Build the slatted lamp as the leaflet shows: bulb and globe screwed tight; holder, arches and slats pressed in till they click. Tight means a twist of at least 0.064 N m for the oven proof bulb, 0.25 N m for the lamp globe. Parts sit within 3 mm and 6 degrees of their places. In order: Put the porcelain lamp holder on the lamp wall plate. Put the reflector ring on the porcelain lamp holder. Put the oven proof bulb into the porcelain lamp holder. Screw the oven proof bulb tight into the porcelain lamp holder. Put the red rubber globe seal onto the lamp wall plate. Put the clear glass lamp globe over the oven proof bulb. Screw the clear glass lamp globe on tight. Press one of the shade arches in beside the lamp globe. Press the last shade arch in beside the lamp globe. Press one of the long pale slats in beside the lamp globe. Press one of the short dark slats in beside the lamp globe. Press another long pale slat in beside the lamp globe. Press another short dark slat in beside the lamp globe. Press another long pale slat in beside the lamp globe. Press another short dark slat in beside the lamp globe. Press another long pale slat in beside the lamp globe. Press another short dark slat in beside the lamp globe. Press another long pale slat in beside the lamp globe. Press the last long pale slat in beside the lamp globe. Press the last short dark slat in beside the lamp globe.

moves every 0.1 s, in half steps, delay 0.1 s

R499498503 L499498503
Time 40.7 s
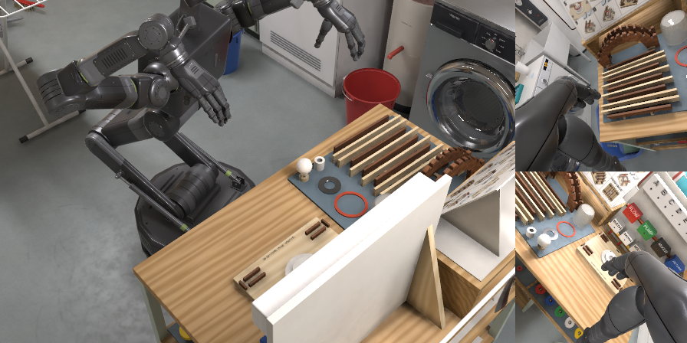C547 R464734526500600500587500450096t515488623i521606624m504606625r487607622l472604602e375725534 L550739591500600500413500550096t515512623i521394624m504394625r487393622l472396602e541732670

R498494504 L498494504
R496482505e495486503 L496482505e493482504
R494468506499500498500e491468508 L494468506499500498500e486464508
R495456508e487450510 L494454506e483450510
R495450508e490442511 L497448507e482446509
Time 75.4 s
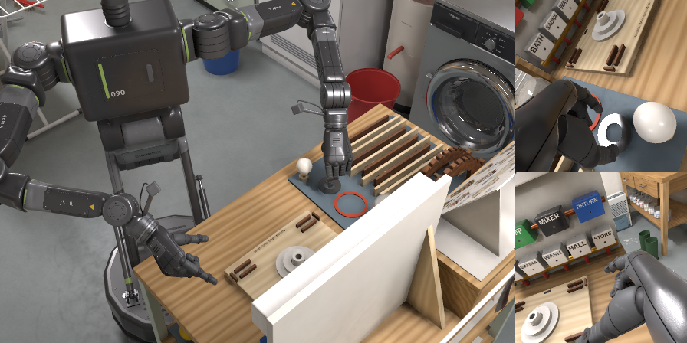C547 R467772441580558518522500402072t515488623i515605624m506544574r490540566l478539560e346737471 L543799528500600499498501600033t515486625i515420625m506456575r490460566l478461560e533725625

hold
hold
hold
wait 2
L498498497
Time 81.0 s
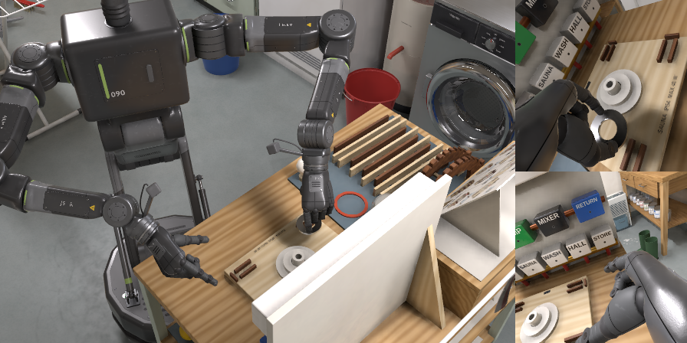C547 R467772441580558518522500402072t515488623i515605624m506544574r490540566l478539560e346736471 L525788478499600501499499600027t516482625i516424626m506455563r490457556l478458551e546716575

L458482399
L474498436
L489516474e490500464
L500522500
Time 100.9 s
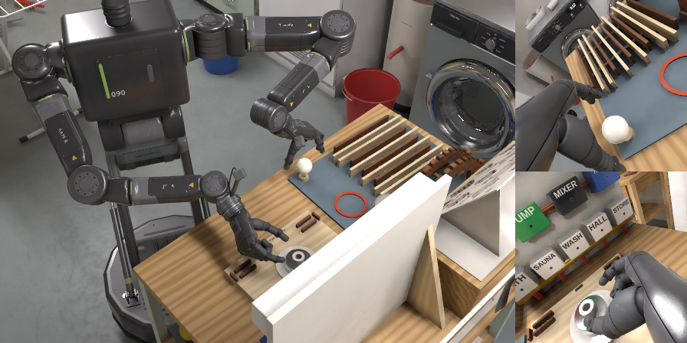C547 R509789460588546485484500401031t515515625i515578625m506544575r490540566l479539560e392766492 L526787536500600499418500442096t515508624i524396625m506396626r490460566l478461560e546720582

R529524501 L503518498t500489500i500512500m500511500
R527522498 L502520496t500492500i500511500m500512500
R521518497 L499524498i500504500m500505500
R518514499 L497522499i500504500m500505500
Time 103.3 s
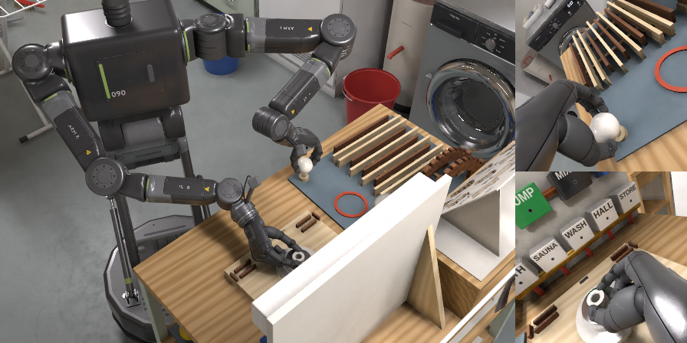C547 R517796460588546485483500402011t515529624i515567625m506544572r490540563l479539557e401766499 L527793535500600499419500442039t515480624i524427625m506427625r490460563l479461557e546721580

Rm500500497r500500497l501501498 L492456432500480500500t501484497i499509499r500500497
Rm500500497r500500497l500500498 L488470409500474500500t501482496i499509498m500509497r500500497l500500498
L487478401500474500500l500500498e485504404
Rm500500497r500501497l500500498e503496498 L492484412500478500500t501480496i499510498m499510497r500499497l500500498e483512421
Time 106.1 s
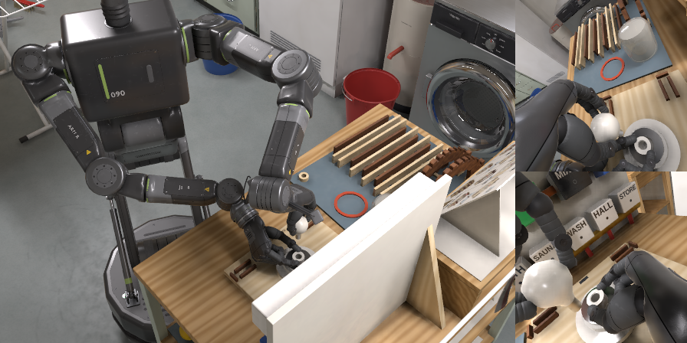C547 R517796460588545485483500402012t516529624i515566625m507545563r490543556l478542550e402765499 L519774466499600500447500415038t515481624i524428626m506427625r490458556l478458551e518705519

L492518463500480500500
L495520487
L500516500
L502510503
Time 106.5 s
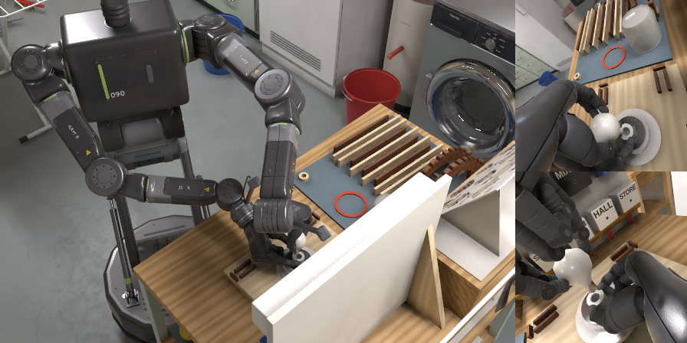C547 R517796460588545485483500401012t516529624i515566625m507545563r490543556l478542550e402765499 L517778460499600501458500409038t515481624i524428626m506427625r490458556l478458551e508712511

hold
L497500502
L497498502499500498500
Rt499519494
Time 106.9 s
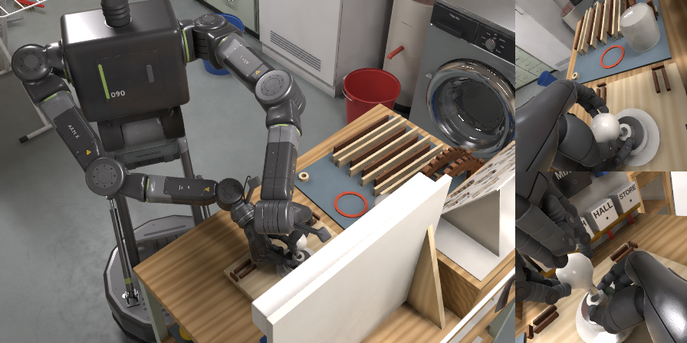C547 R517796460588545485483500402012t516529624i515566625m507545563r490543556l478542550e402765499 L518779460499600500458500409038t515481624i524428626m506427625r490458556l478458551e508713511

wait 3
R497502502
hold
hold
L498498501
R497504502 L500502500501500502500
L501506502503500501500
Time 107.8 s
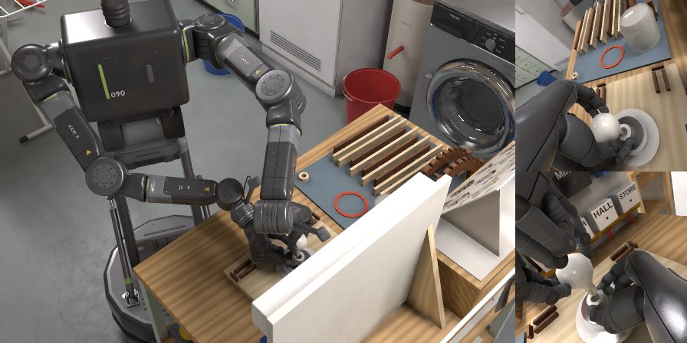C547 R517796460588545485483500402012t515529624i515567625m507545563r490543556l478542550e402765499 L518779460500600500458500409038t515481624i524428626m506427625r490458556l478458551e508713511

L501510502503500501500
L501510502
L499510503
L498508504
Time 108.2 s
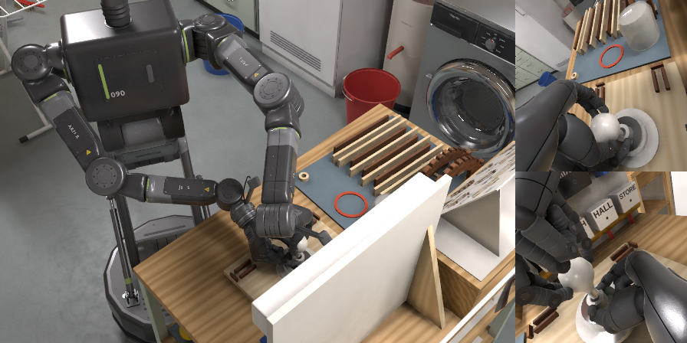C547 R517796460588545485483500401012t515529624i515567625m507545563r490543556l478542550e402765499 L518782460499600501458501409038t515481624i524428626m506427625r490458556l478458551e507715510

L497508502
L498508501
L498508501
hold
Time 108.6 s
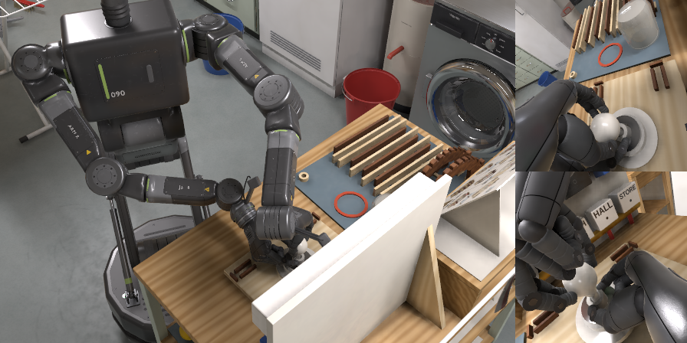C547 R517796460588545485483500402012t515529624i515567625m507545563r490543556l478542550e402765499 L518784460499600501458501409038t516481624i524428626m506427625r490458556l478458551e507716510

hold
L497496502t499480495r500499500
hold
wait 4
L496496500500514500500t499482496m501509497
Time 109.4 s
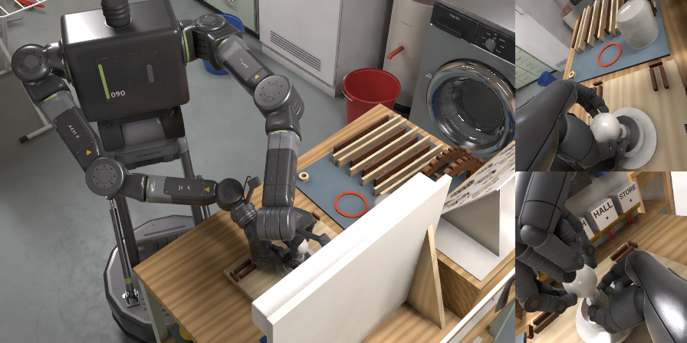C547 R517796460588545485483500402012t515529624i515567625m507545563r490543556l478542550e401765499 L519784460499600501458501409038t516480624i524428626m506427625r490457556l478458551e507716510

L496496500500532500500t499484497i499509498
L497496499500556500500t499486497i499508498m500508498
L496496498500576500500t499487498
L498496497500598500500i499507499m500508498e540456536
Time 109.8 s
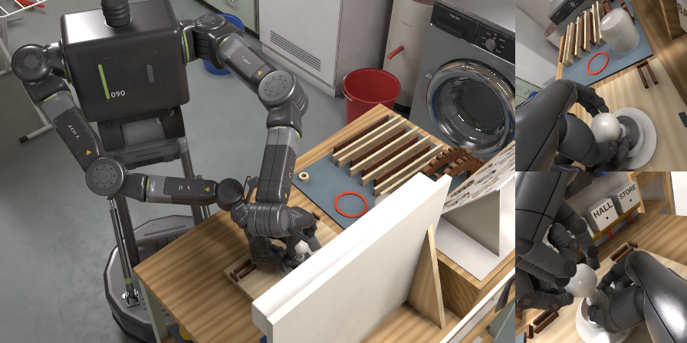C547 R517796460588545485483500402012t515529624i515567625m507545563r490543556l478542550e401765499 L519784460500600502436501423038t515481624i524428626m507427625r490457556l478458551e510714512

L498496497500614500500t500488498
L496496498500622500500t501488498m500508498
L496496498500624500500t503488498i499506499e563468567
L497498499498622501500m500507498e570486579
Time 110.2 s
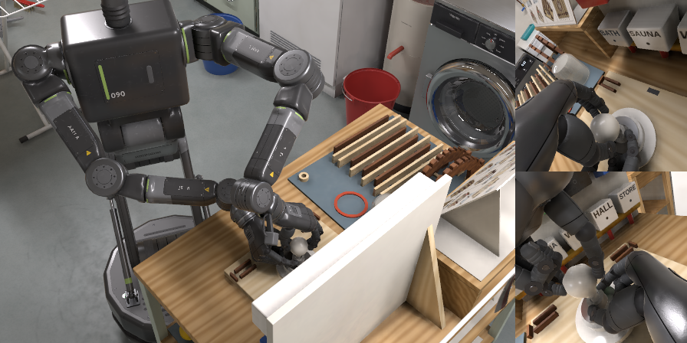C547 R517796460588545485483500401012t516529624i515567625m507545563r490543556l478542550e401766499 L519784459501600502401501489039t513481624i524428626m507427625r490457556l478458551e519706521

L497498499498622501500
L497498499498622501500
L497498499500622500500i499505499e564522599
L497498499500614500500
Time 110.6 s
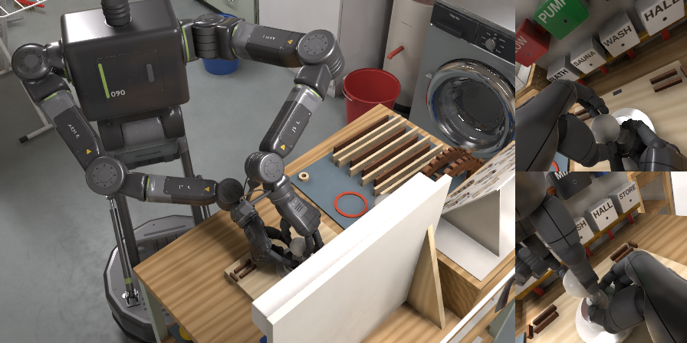C547 R517796460588545485483500402012t516529624i515567625m507545563r490543556l478542550e402765499 L519784459501600501425500566039t514482624i524429626m507428625r490457556l478458551e532705537

R497504502 L497498499498606501500
Rt498518495i503478493 L496498500498592501500
L497498499498578501500e512496532
L497498499498568501500
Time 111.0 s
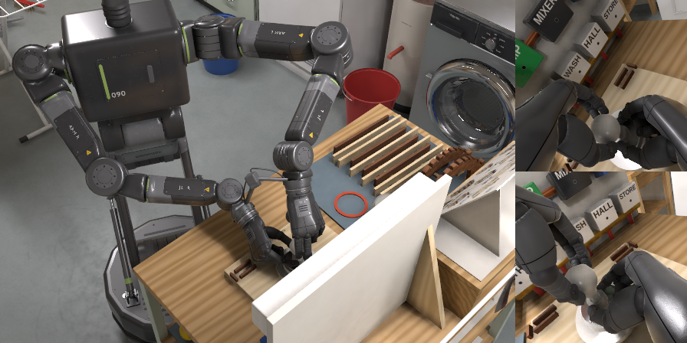C547 R517796460588545485483500402012t515529624i515566625m507545563r490543556l478542550e401766499 L519784459502600500484500599039t515482625i523429626m507428625r490457556l478458551e540708551

L497498499498564501500
L497500499500564500500e509538511
Re500502504 L497498499500564500500e509556507
L497500499500566500500e503566498
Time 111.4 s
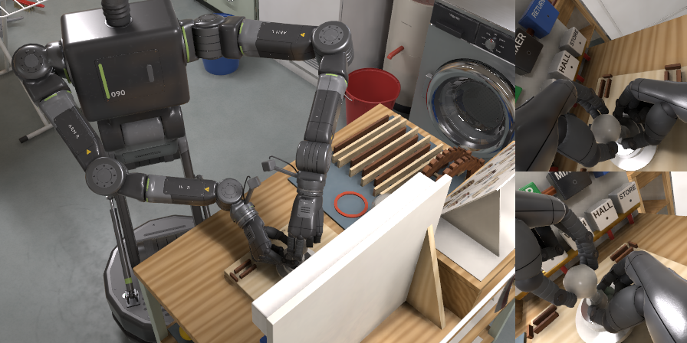C547 R517796460588545485483500401012t515529624i515567625m507545563r490543556l478542550e401765499 L519784458502600500527500596039t516483625i523429625m507429625r490457556l478458551e541710554

L497498499498568501500e498566489
L496498500500582500500e488572472
L496498500501596502500i499504499m499503499
L496498500501610502500
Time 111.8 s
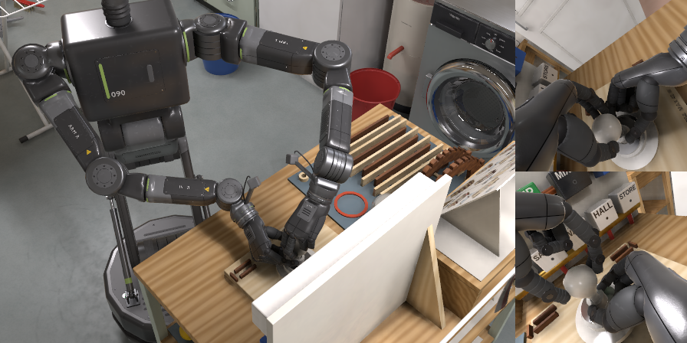C547 R517796460588545485483500402012t515529624i515567625m507545563r490543556l478542550e401766499 L518784458502600498570500571039t517483625i523429626m507429625r490457556l478458551e541722552

L496498500501618502500
L496500500501622502500
L496502500503622501500e398496365
L496500500503610501500t496488498i500507499m500505499
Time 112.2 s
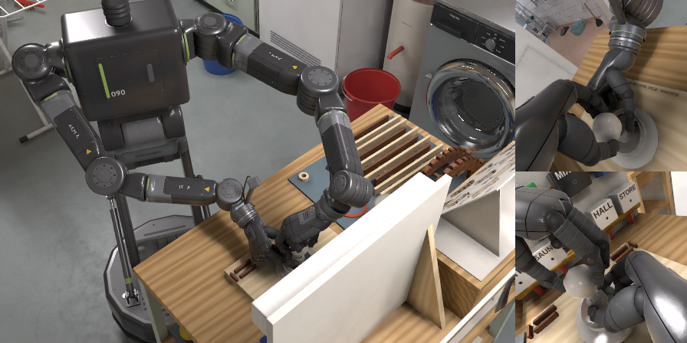C547 R517796460588545485483500402012t515529624i515567625m507545563r490543556l478542550e401765499 L518784459500600498600501501039t518481625i523427626m506428625r490457556l478458551e531728534

L495498499502588499500
L493498500502558499500
L494498501502528499500t495489498m500506498
L495498503502510499500
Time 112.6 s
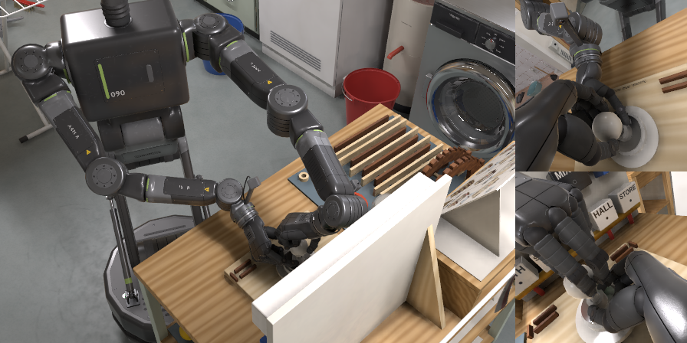C547 R517796460588545485483500401012t515529624i515567625m507545563r490543556l478542550e402765499 L518784459498600498587500451038t518480624i524427626m506428625r490457556l478458551e512727514

hold
hold
L493498500t497492499i499506499m500504499
L493496500t499497500i500502500m500502500
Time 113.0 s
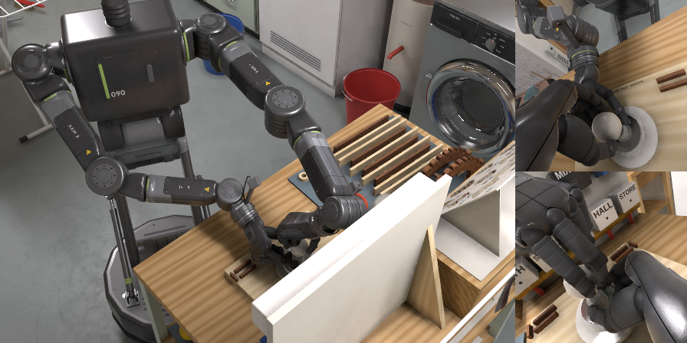C547 R517796460588545485483500402012t515529624i515567625m507545563r490543556l478542550e401765499 L518784459499600498586500449038t516480624i524427626m506428625r490457556l478458551e511727513

Lt500501500i500499500m500499500
L494500501503498501500t500501500i500499500m500499500
L495500503502486499500t500502500i499498500m500498500
L496498505502470499500t500502500i500498500m500497500
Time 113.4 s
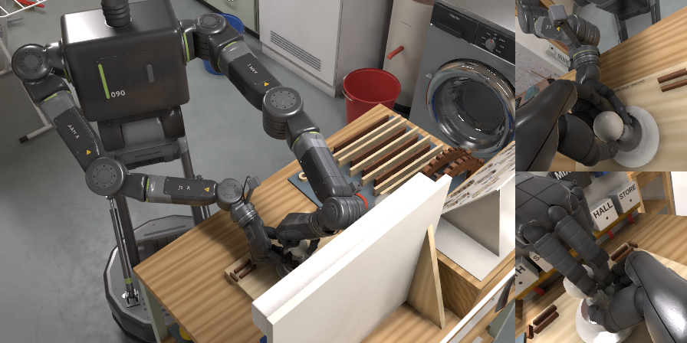C547 R517796460588545485483500401012t515529624i515566625m507545563r490543556l478542550e401765499 L518784458498600499587501450042t517482625i525425626m506426625r490457556l478458551e509727512

L499496505502446499500t500505500i500494500m500494500r500501501l500501501
L498498504502424499500t499506500m500494500r500500503l501503503e584500578
L498498501502400499500t499504500i499496500r500501504l501502505
L498496501502384499500i499499499m500498500r500503504l501501503
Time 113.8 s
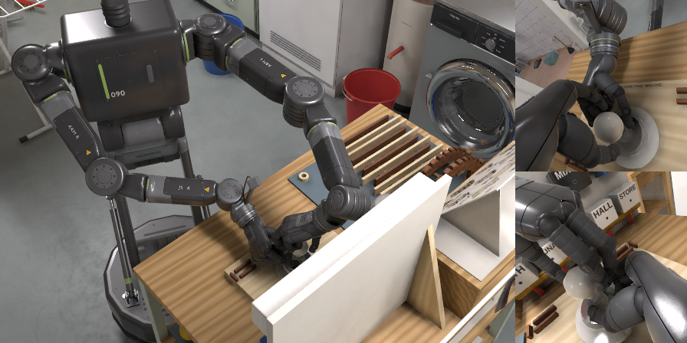C547 R517796460588545485483500401012t515529624i515566625m507545563r490543556l478542550e401765499 L518785458501600500599499487053t516488625i525419626m507420625r490458558l478460553e522727523

L498496501501376502500r500502505l500499504e581490620
L498496501498378501500r500500504l500500503
L497496499497392502500r500499503l500500503
L496496500498406501500r500500502e529470564
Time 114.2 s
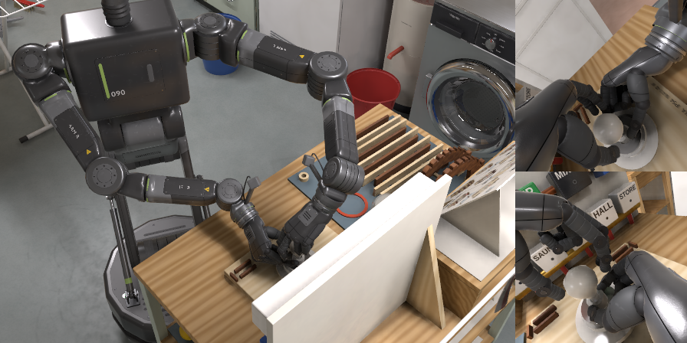C547 R517796460588545485483500402012t515529624i515566625m507545563r490543556l478542550e401765499 L518784458501600501578499563055t516488625i524419625m507419625r490459564l478460557e538725544

L497496499498418501500
L498496501498424501500r500500501l501500501
L498498501498426501500r500500501
Rt497519494 L498498501500426500500l501501501e502468503
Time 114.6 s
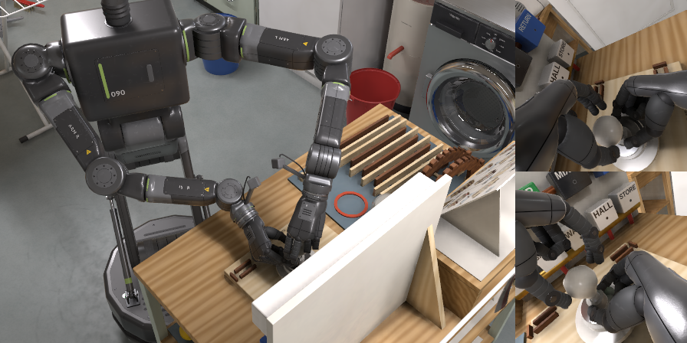C547 R517796460588545485483500401012t515529624i515566625m507545563r490543556l478542550e401765499 L519784458500600500533500594055t516488625i524419625m507419625r490459565l479460559e542720554

L498498501500426500500
L498496501500422500500
L500496500500418500500
L500496500500410500500e485496463
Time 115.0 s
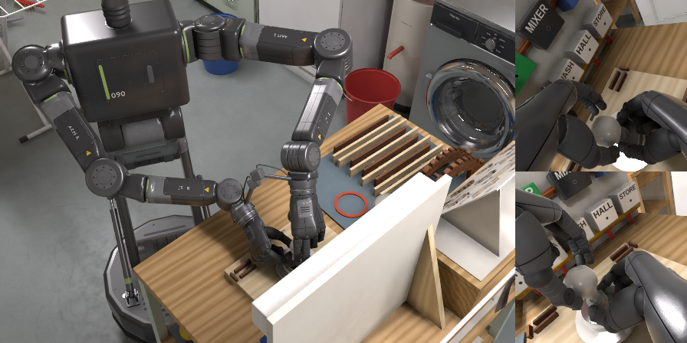C547 R517796460588545485483500401012t515529624i515566625m507545563r490543556l478542550e401766499 L519784458499600501482499598055t516488625i524419625m507419625r490460566l479461560e542715554

L500498500500394500500
L497496499499382498500e463494419
Re502504499 L498500501501374497500
L499498503502372499500
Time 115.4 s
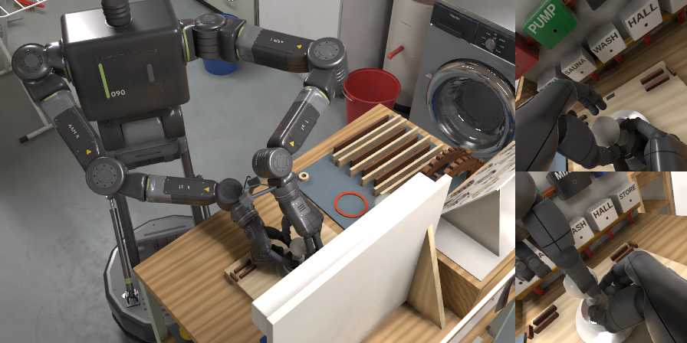C547 R517796460588545485483500402012t515529624i515566625m507545563r490543556l478542550e401765499 L519784458499600499422500563055t516488625i524419625m507419625r490460566l479461560e537715544

L500496504502372499500
L500502507503372501500
L497500507503374501500
L494500506503374501500e428516431
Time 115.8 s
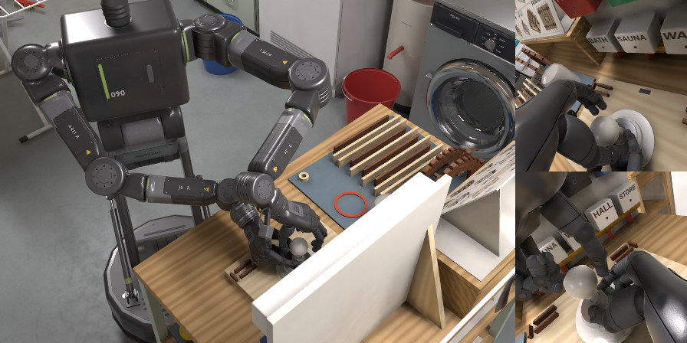C547 R517796460588545485483500401012t515529624i515566625m507545563r490543556l478542550e402765499 L520784459500600499402499482055t516488625i524419625m507419625r490460566l479461560e526717527

L494502506503374501500e422492432
L495496503502382499500e423482441
L497496502500404500500e440498454
L497494502500434500500
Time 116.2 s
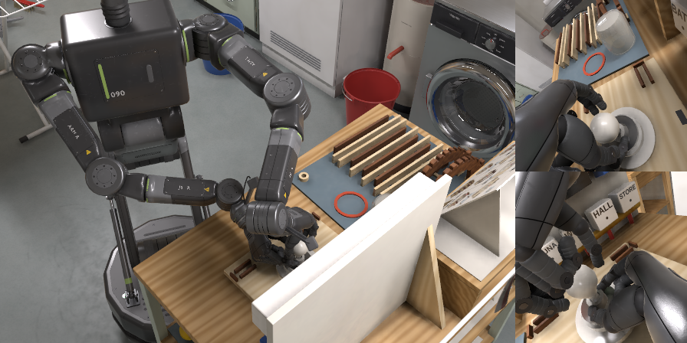C547 R517796460588545485483500401012t515529624i515566625m507545563r490543556l478542550e402765499 L519785460500600500446500416055t516488625i524419625m507419625r490460566l479461560e512718514

L498498504500466500500
hold
L497498502
hold
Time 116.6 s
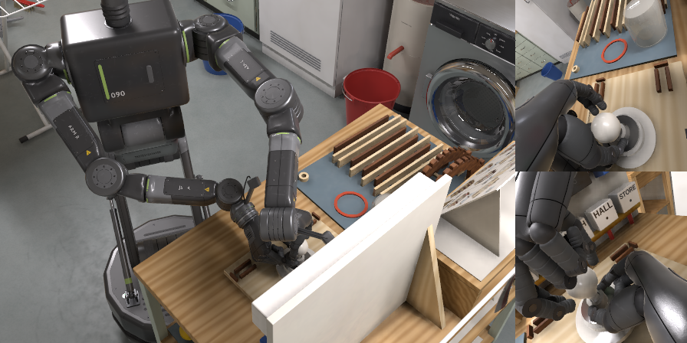C547 R517796460588545485483500402012t515529624i515566625m507545563r490543556l478542550e402765499 L518784460500600500465500406055t516488625i524419625m507419625r490460566l479461560e507719510

Lt499498499i500502500m500502500
Lt499495499i500505500m500505500
Lt500495500
Lt500496500i500505500m500505500
Lt500496500i500504500m500505500
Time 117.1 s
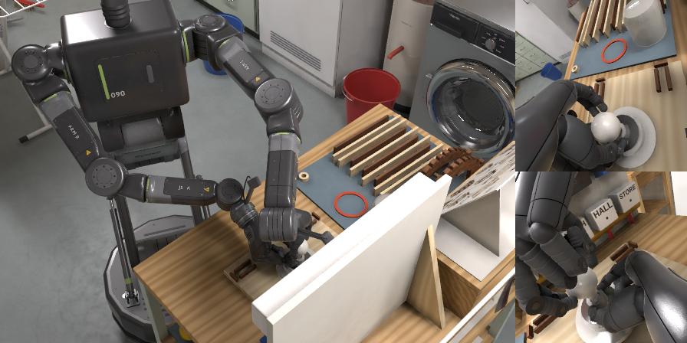C547 R517796460588545485483500402012t515529624i515566625m507545563r490543556l478542550e402765499 L518784460500600500465500406045t515484624i524423625m506424625r490460566l479461560e507719510

Lt500496500i500504500m500505500
L498498501t500496500i500499500m500499500
Lt500499500i500501500m500501499
Lt500495500i500503500m500504499r500500499l500500499
Lt501491498i499506499m500507498r500500497l500500497
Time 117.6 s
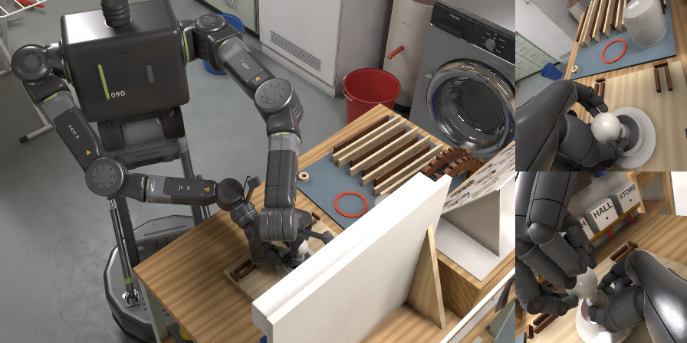C547 R517796460588545485483500401012t515529624i515566625m507545563r490543556l478542550e402765499 L518784460500600500465500406041t515481624i524425625m506425625r490460566l479461560e507719510

Lt501490498l501500497
Lt501490498i499506499m500507498r500500497
Lm500507499r500500497l501499497
L498498501500512500500
L498498501500526500500r500500497l500500498
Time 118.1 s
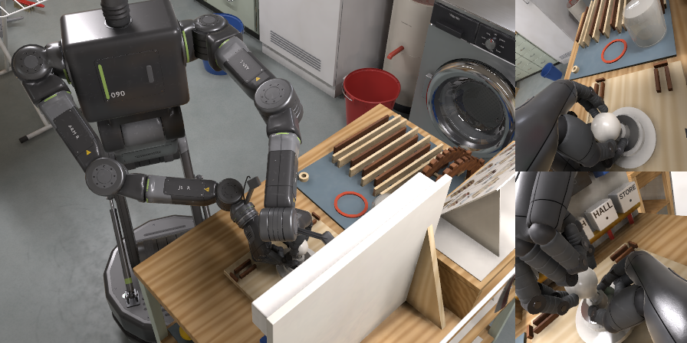C547 R517796460588545485483500402012t515529624i515566625m507545563r490543556l478542550e402765499 L518784460500600500465500406039t515480624i524426625m507426625r490460562l479461556e507719510

L500498500500550500500r500499497l500500498
L500498500499572498500e533468524
L502500499497596499500
L500500500498612501500r500499498l500499498e554456547
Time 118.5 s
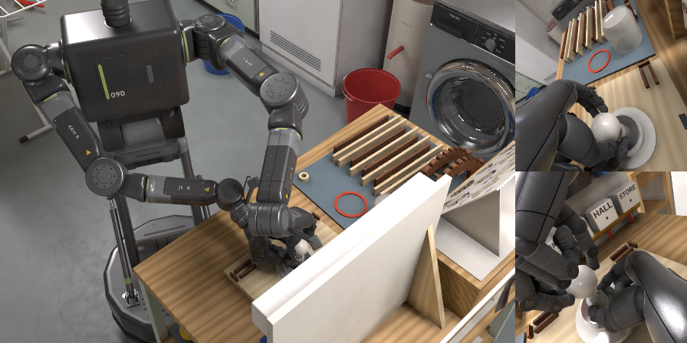C547 R517796460588545485483500401012t515529624i515566625m507545563r490543556l478542550e402765499 L519784460500600500438500421039t515480624i523426625m506426625r490459559l479460553e511715513

L500498500500622500500
L502498499500624500500e559460563
L501498497500626500500t502489498r499499499l500499499
L499498498500626500500
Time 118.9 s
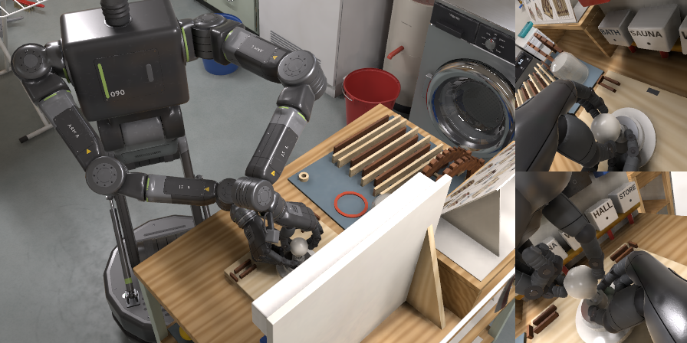C547 R517796460588545485483500402012t515529624i515566625m507545563r490543556l478542550e402765499 L519784459500600500401500488039t514481624i523428625m506427625r490458557l478459551e522707524

L499500498498626501500
L499500498498626501500
L499500498498618501500
L496500498498610501500
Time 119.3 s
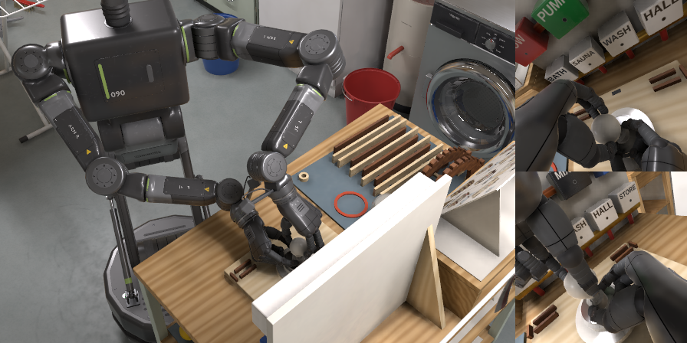C547 R517796460588545485483500402012t515529624i515566625m507545563r490543556l478542550e402765499 L519785459499600501426499567039t514482624i523428625m506428625r490458556l478458551e535706541

L496500498498600501500
L497500499498584501500
L499500498498570501500
L499500498498564501500
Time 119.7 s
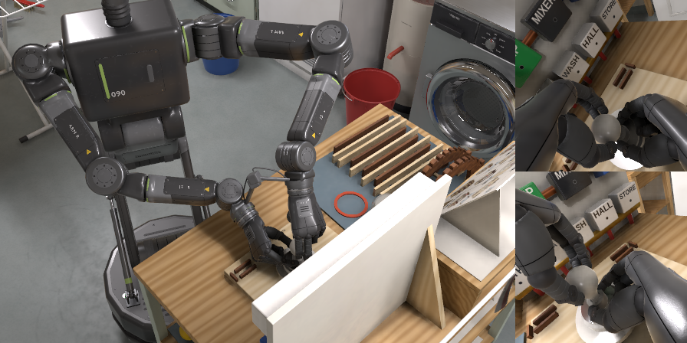C547 R517796460588545485483500402012t515529624i515566625m507545563r490543556l478542550e401765499 L519785459500600501485499599039t515482624i523428625m506428625r490458556l478458551e540708552

L499500498498564501500i500502500m500504499r500499500e507530508
Re502500503 L499500498498564501500e507552508
L497498499500566500500e503564498
L497498499500568500500e498568489
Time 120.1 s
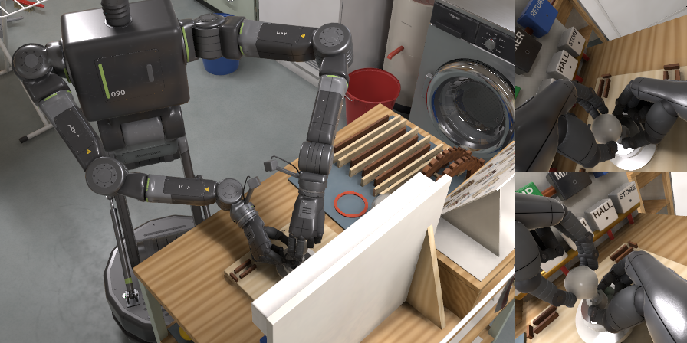C547 R517796460588545485483500402012t515529624i515566625m507545563r490543556l478542550e401765499 L519785458500600500528500596039t516482624i523428625m506429625r490457556l478458551e542713554

L496498498501578502500e488574472
L497500499501592502500e476572452
L496500500501608502500
L497500502501618502500t498487498i500503499
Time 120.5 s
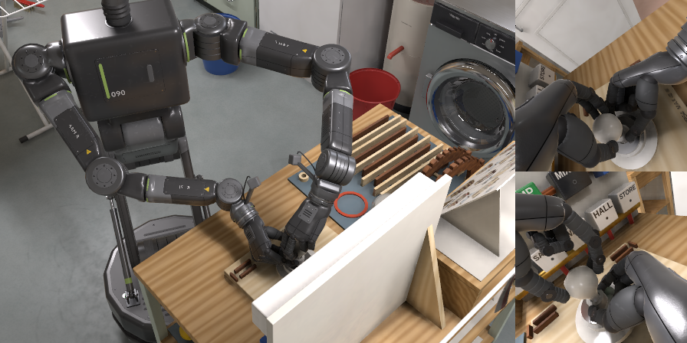C547 R517796460588545485483500402012t515529624i515566625m507545563r490543556l478542550e401765499 L519785458501600500572499569039t517482624i524428625m507429625r490457556l478458551e540726549

L496500500501622502500
L497500502503624501500e402492367
L495500503503616501500
L497500502502592499500
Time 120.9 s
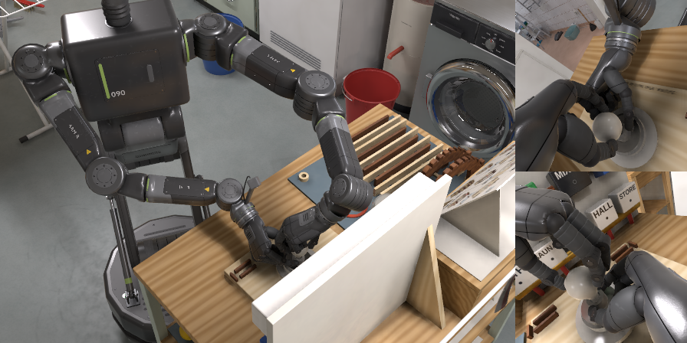C547 R517796460588545485483500402012t515529624i515566625m507545563r490543556l478542550e401765499 L518785459500600499600500495038t517480624i524426625m507428625r490457556l478458551e527729528

L496500505502564499500t498490499i499506500
L496500505502534499500
hold
hold
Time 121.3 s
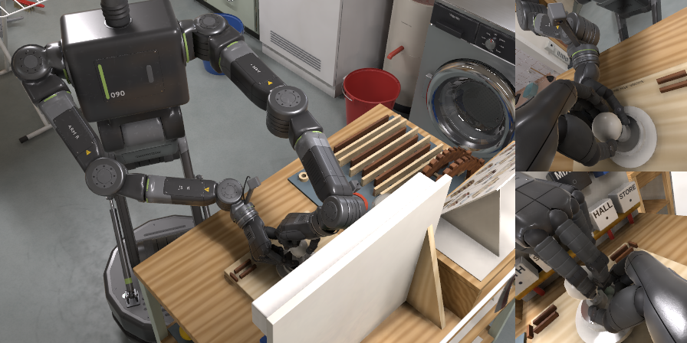C547 R517796460588545485483500401012t515529624i515566625m507545563r490543556l478542550e402765499 L518785459500600499587499450038t516480624i524426626m507427625r490457556l478458551e511728514

hold
L497498502502500499500t499494499i499503499m500503499
Lt500499500i500501500m500501500
Lt500501500i500499500m500499500
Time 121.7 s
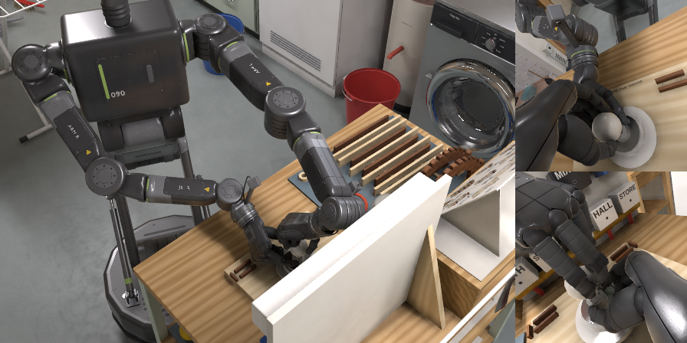C547 R517796460588545485483500402012t515529624i515566625m507545563r490543556l478542550e402765499 L518785459500600499586499449038t515480624i524426626m507427625r490457556l478458551e511727513

L497500502502498499500t500502500i500499500m500499500
L497502502502486499500t500502500i500498500m500498500
L497500502500470500500t500503500i500497500m500497500
L499498503500444500500t500507500i500493500m500493500r500501502l500501502
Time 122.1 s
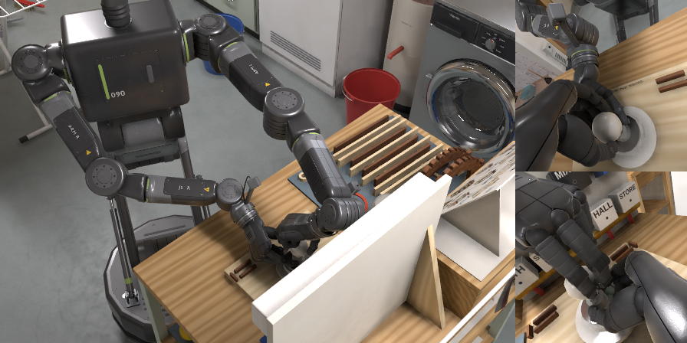C547 R517796460588545485483500401012t515529624i515566625m507545563r490543556l478542550e401765499 L518785459501600500587499451043t516482625i524424626m507425625r490457556l478458551e511728513

L499496503500422500500t500506500i500495500r500502504l500501503e588502580
L499496503500400500500t500503500r500502507l501502506
L497496502498384501500l500500504
L496496500498378501500r500500503l500500502e582496621
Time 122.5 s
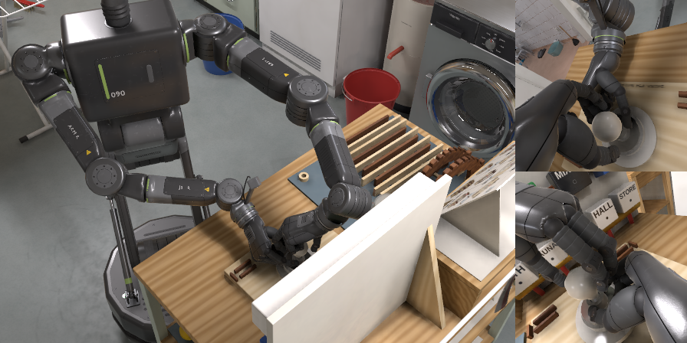C547 R517796460588545485483500402012t515529624i515566625m507545563r490543556l478542550e401765499 L518785459502600501600498497055t515488625i524419626m507419625r490459560l478460554e527728528

L497496499498378501500i499500500r500500502l500500502
L497494499497392502500r500500502e545472587
L497496499497406502500
Rt499518494i504478492 L497496499497414502500l501500501
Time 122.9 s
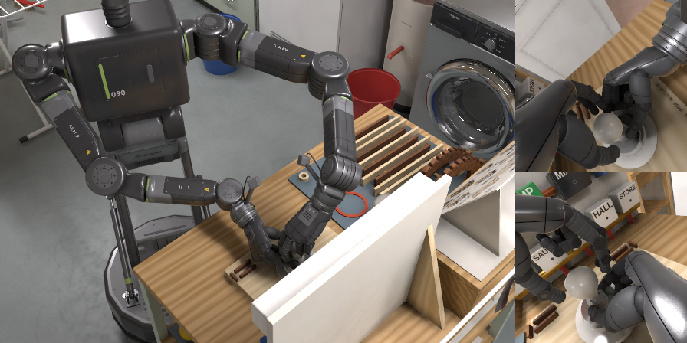C547 R517796460588545485483500402012t515529624i515566625m507545563r490543556l478542550e401765499 L519785458501600502572498569055t515488625i524419626m507418625r490459564l478460558e540726549

L498498501498418501500r500501501l501500501
L498496501498422501500e508472521
L497496502500426500500l500501501
L497498502500424500500e498478492
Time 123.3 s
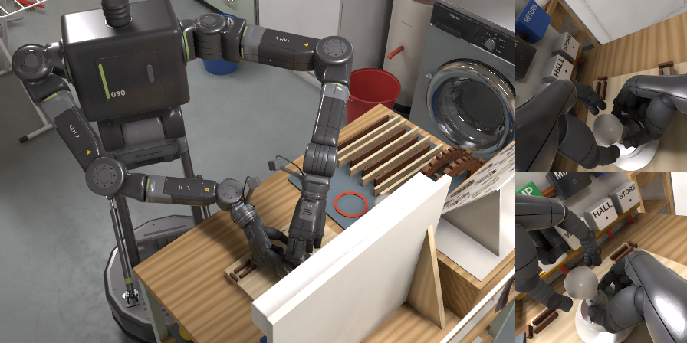C547 R517796460588545485483500402012t515529624i516566625m507545563r490543556l478542550e401765499 L519785458500600501525500597055t515488625i523419626m507418625r490460566l479460559e542721556

L498498501500420500500
L500496500500416500500
L500496500500408500500
R499504503 L500498500500392500500
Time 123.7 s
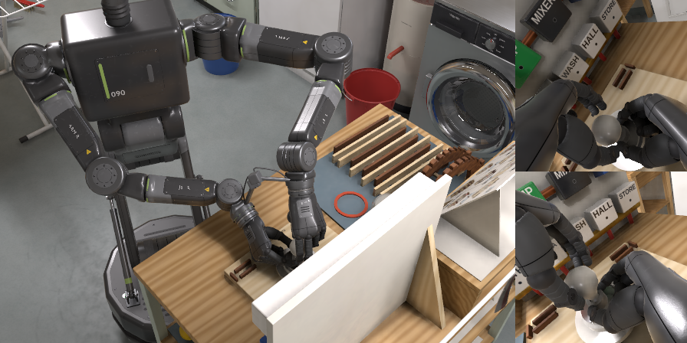C547 R517796460588545485483500402012t515529624i516566625m507545563r490543556l478542550e401765499 L519785458499600501473499596055t515488625i523419626m507418625r490460566l478461559e542718553

L498498501499378498500e461502416
L498498501501372497500
L500498500502374499500
L499500503503372501500e436516408
